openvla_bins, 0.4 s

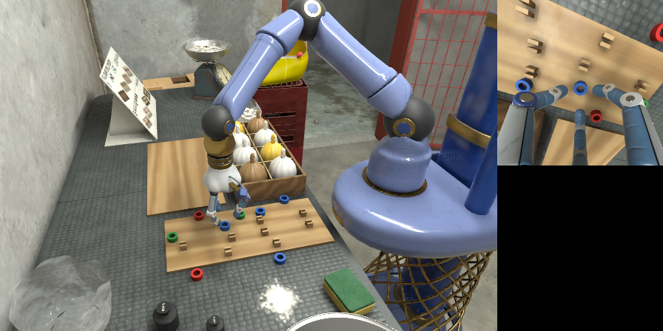R -62 121 889, 1 85 53, -100 5 -5, 44, tips 0 -30 146, 26 15 147, -25 15 147. Base. Camera 632, -1 -85 -53

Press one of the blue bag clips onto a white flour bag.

127 147 138 129 127 129 62 128 131 128 124 125 128 131 126 128 128 128 128
